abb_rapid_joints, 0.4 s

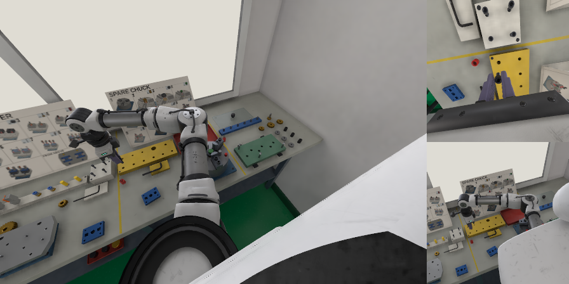R joints 26 90 -89 93 90 -90 -26, 751 193 946, 1 0 -100, 100 5 1, 15. Torso joints 683. Base. Head -26 49. Camera 240 -34 1472, 60 -29 -75, -44 -90 0
MoveAbsJ [26.0,90.4,-89.4,93.4,90.1,-90.5,-25.5], vmax, fine, tool0;
g_MoveTo 15.4;
Set_torso [682.7];
Set_base [0.0,0.0,0.0];
Set_head [-25.8,48.6];

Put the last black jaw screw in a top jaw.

MoveAbsJ [36.7,94.9,-85.5,101.6,95.7,-93.5,-30.6], vmax, fine, tool0;
g_MoveTo 0.0;
Set_torso [672.3];
Set_base [0.0,0.1,0.0];
